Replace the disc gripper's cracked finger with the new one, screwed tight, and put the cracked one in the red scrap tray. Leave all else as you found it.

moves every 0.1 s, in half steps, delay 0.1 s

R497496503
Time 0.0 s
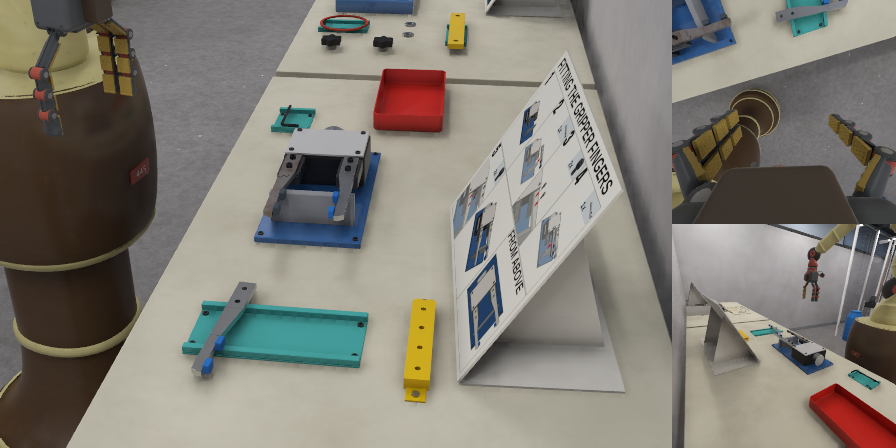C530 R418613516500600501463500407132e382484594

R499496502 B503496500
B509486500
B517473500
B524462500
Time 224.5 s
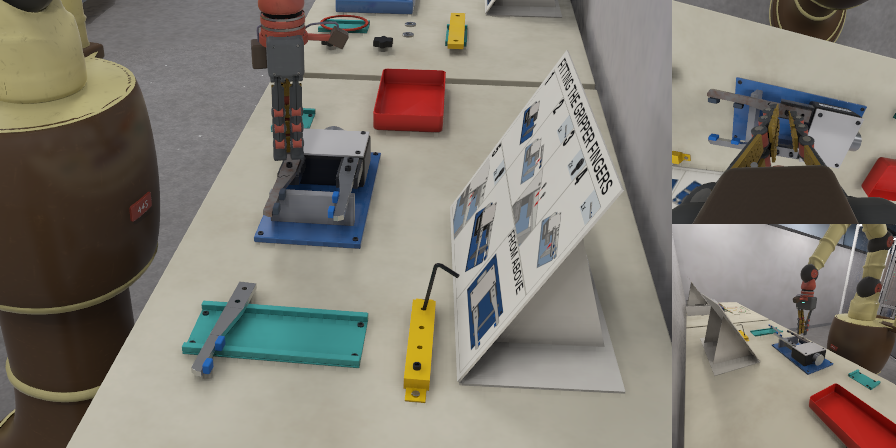C530 R478646561500600500491500600016e416494579

R492510506500510500500
R493506505500508500500
hold
hold
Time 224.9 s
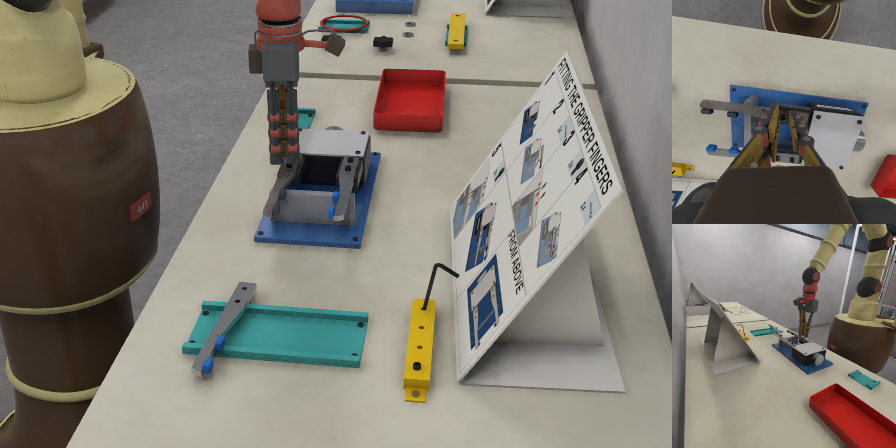C530 R477648563500600499498501600016e417494580

hold
hold
hold
R498498499
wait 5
R497498497
R497498495
hold
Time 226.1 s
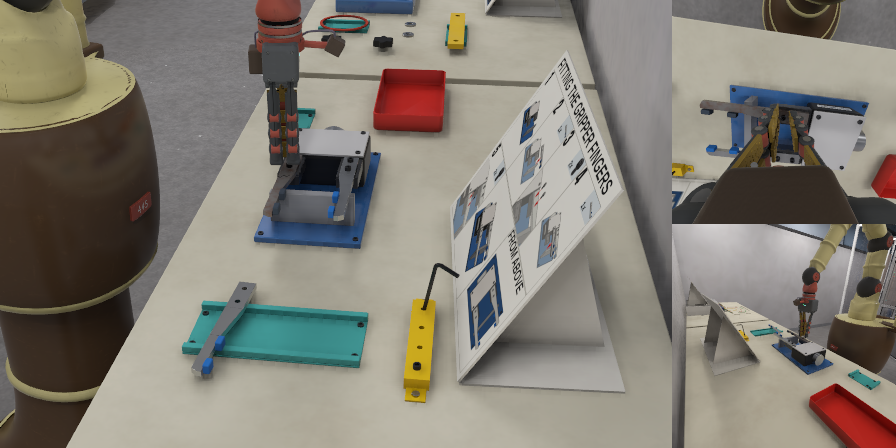C530 R477648563500600499498501600016e418495579

hold
hold
R497500500
R498504499
R498506496
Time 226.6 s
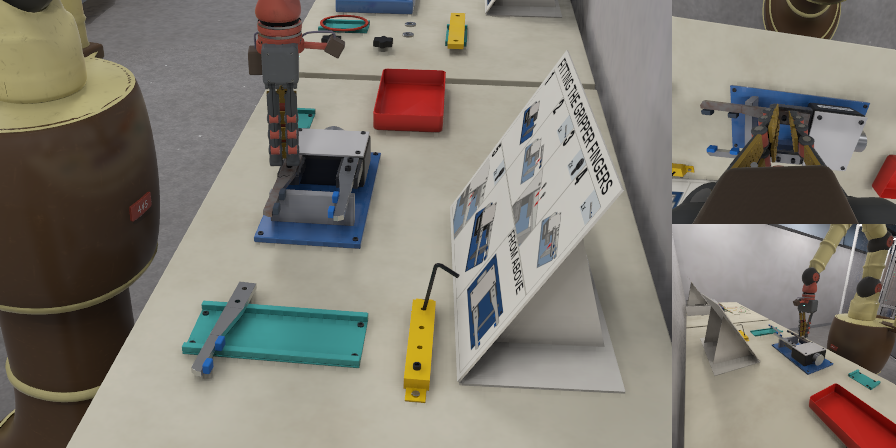C530 R477649562500600500498500600016e418495579

R498506496
R497504497
R498500499500500500491
hold
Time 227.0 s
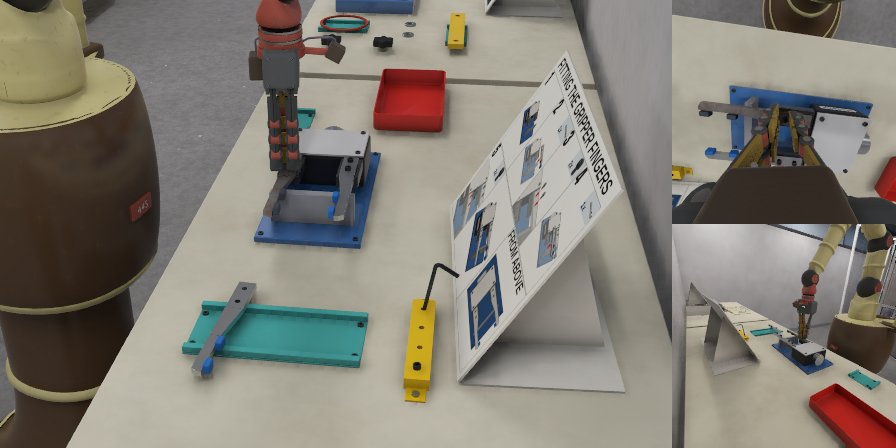C530 R477650562500600500498500600016e419496579

hold
hold
R497496497
hold
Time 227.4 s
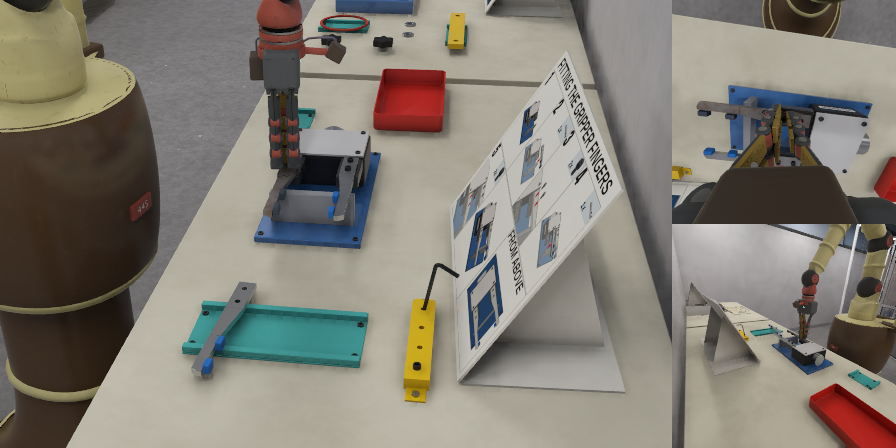C530 R477651562500600500498500600008e419496579

hold
hold
R497496495500498500500
R497496495500490500500
R497496495498478499500
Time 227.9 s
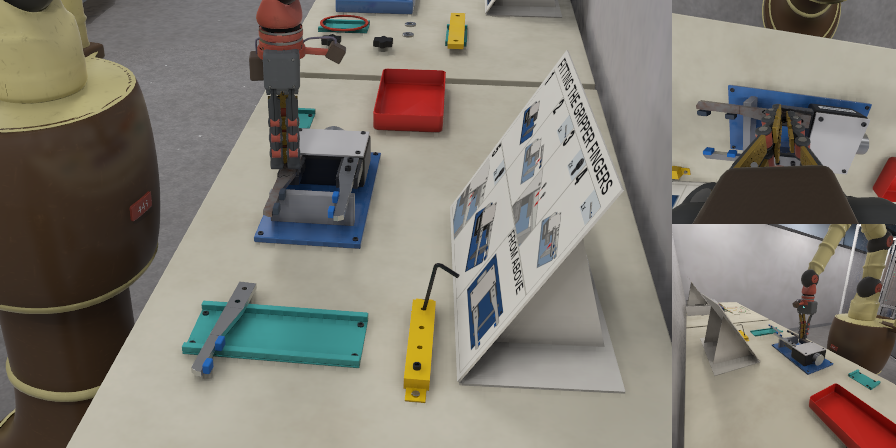C530 R477651562500600500496500600008e419496578

R498496493498464499500
R496496492500452500500
R498496490500440500500
R499496492498432499500
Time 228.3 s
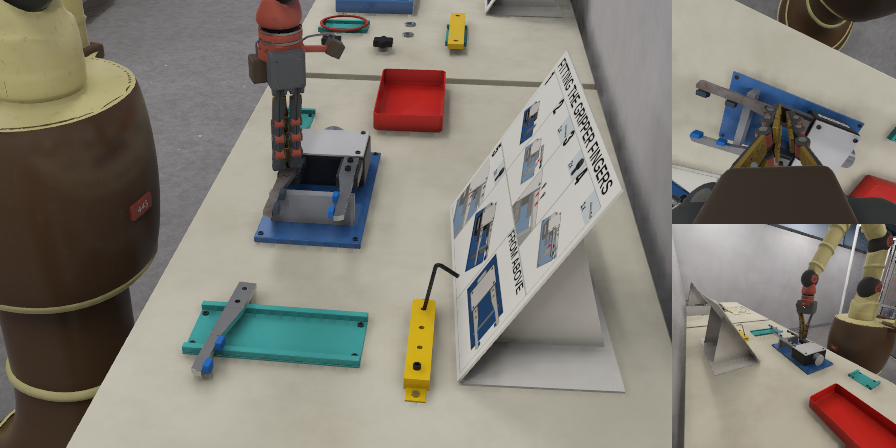C530 R477651562500600501468499595008e419496578

R499498492498428499500
R499498492498426499500
R500498490500426500500
R500498490500426500500
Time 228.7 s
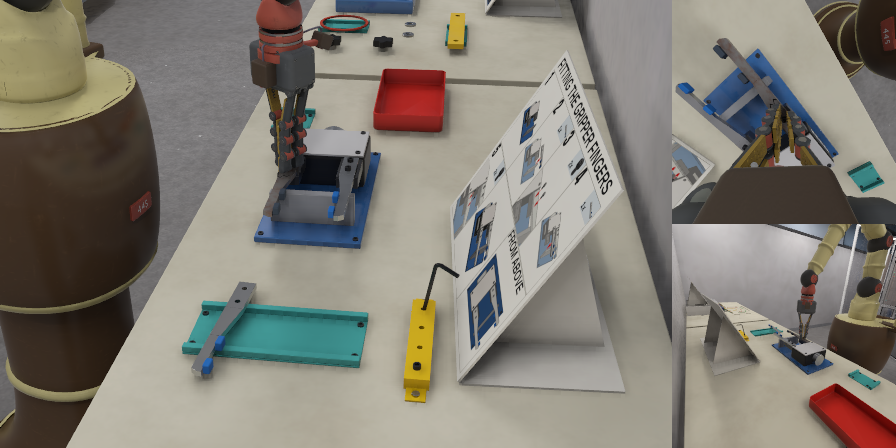C530 R478651561500600501424500565008e419496578

R501498493498426499500
R501498493498426499500
R501498493498426499500
R499498494498426499500
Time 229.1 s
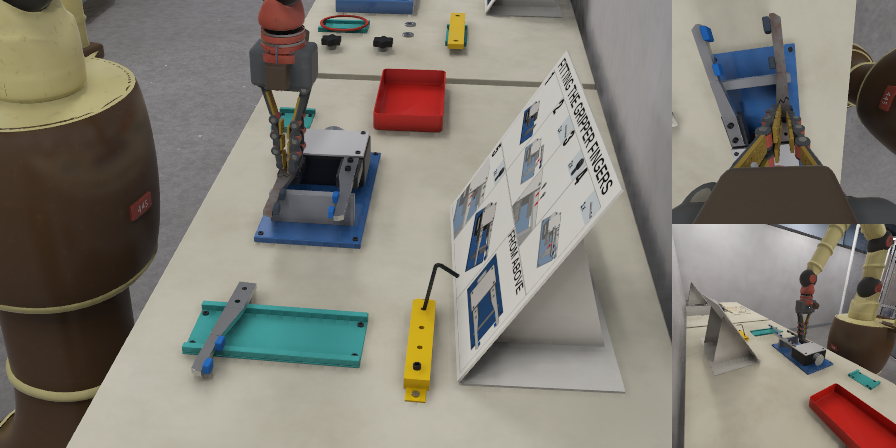C530 R478651561500600502401500516008e420496577

R501498496498426499500
R501498496497426500500
R501498496497426500500
R500498497498426499500
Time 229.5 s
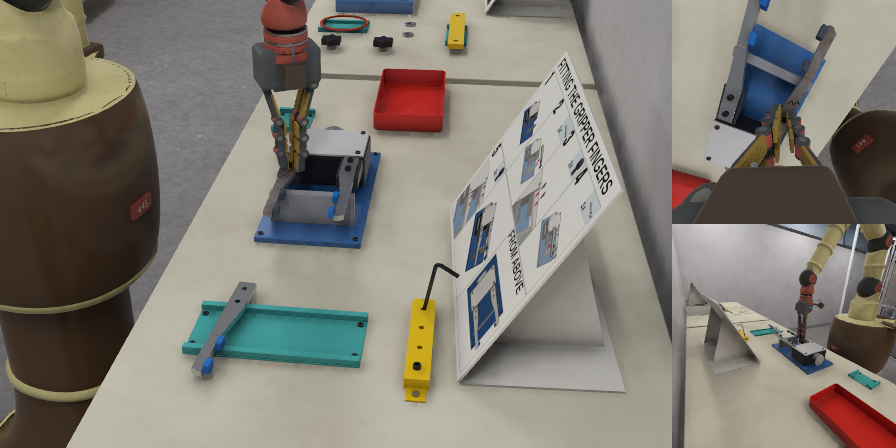C530 R479651561500600501405500469008e420496578

R500498497500426500500
R500498497500424500500
R500498497498424499500
R500498497498426499500
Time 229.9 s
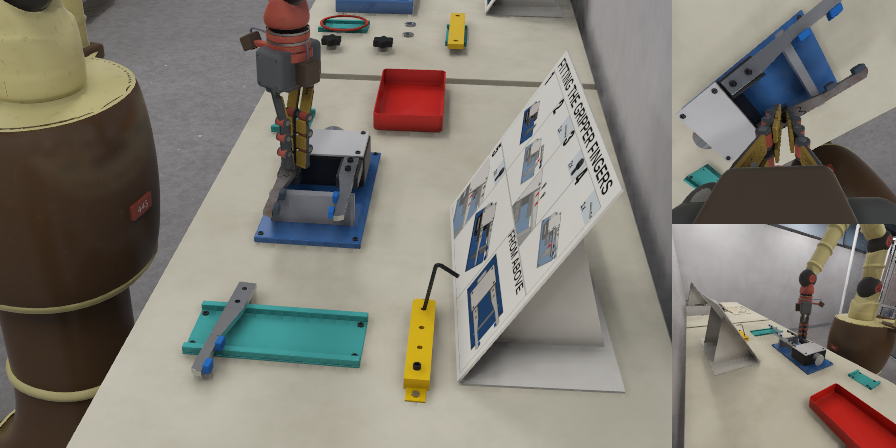C530 R480650561499600501441501419008e421497578

R500498497500426500500
R498498496500426500500
R497498497498426499500
R497498497498424499500
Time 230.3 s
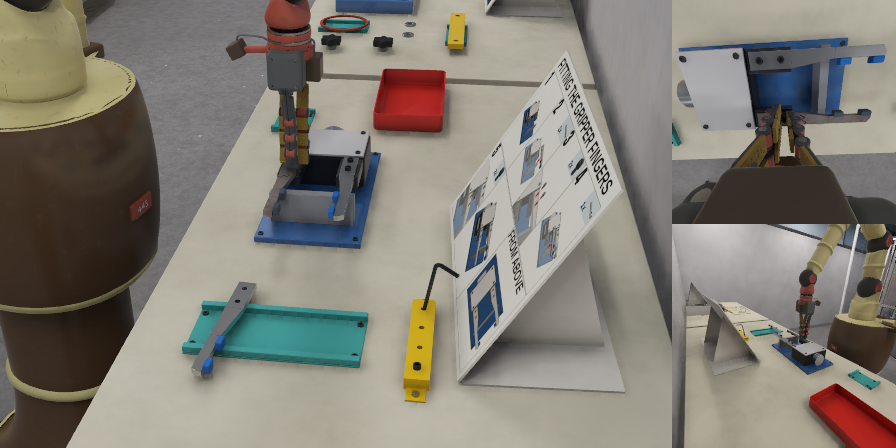C530 R480650562499600501491501400008e421497578

R495498496498424499500
R495496496498426499500
R495496496497426500500
R494496495497424500500
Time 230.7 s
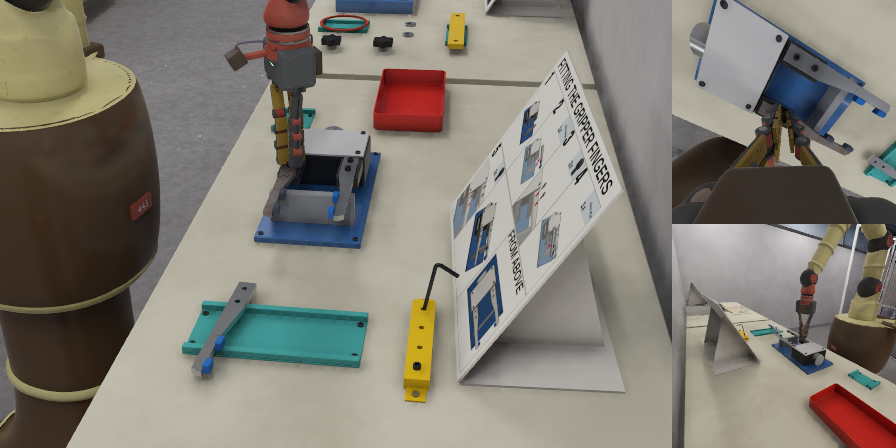C530 R480650563500600501538501407008e421496578

R494496495500424500500
R494498495500426500500
R495498496498426499500
R495498496498426499500
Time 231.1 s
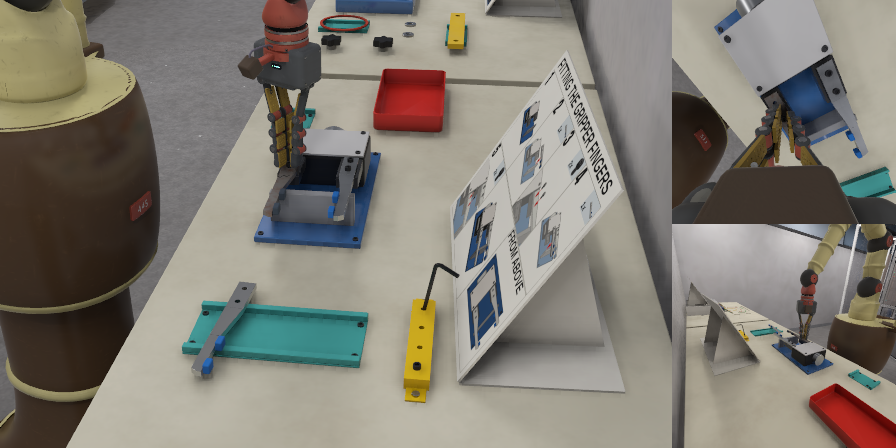C530 R479650563499600501584502446008e421496578

R494498498498426499500
R494498498498424499500
R494498498498424499500
R495498496497426500500
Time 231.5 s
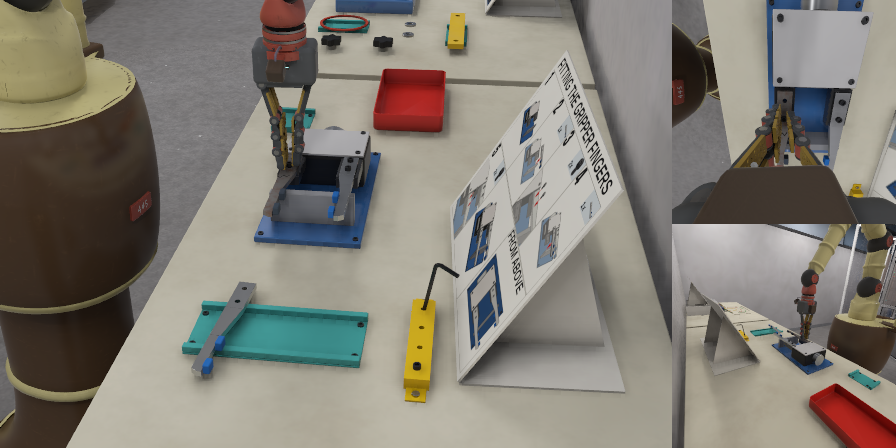C530 R478650563499600501600501499008e420496579

R494498495497426500500
R494498495500426500500
R494498495500426500500
R495498493500428500500
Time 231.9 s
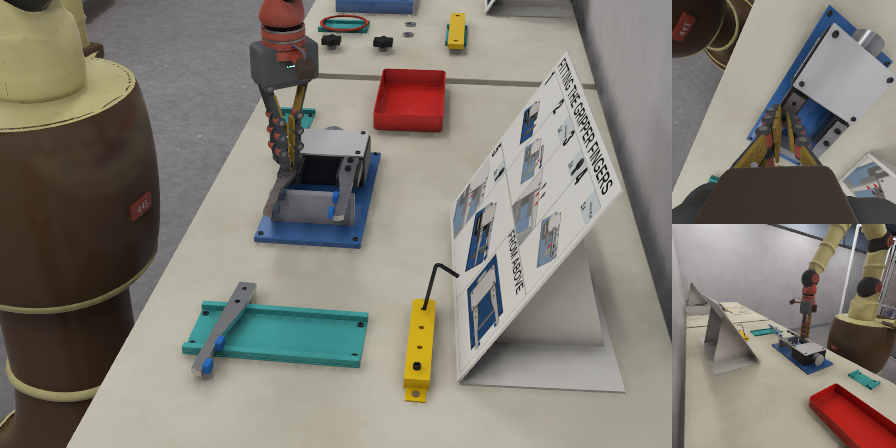C530 R478650563499600500586500551008e420496579

R494498495498434499500
R494498495498444499500
R495498493500458500500
R495498493500470500500
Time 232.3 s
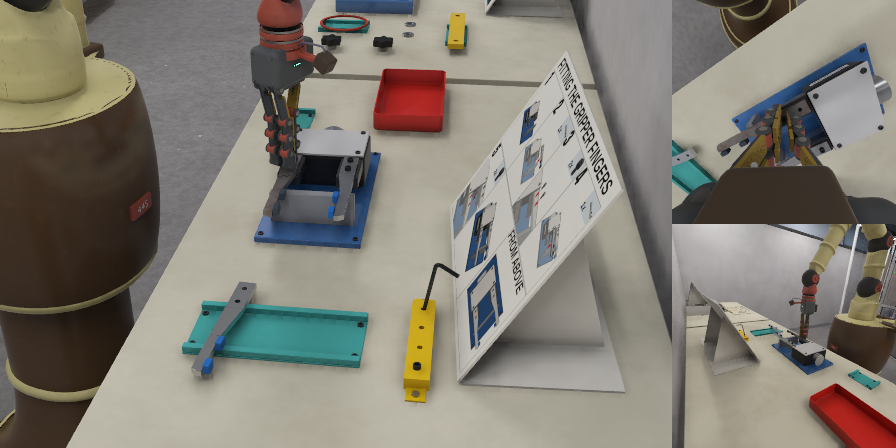C530 R478650563500600500556500583008e419496579

R495498493500484500500
hold
hold
R495498496497500500506
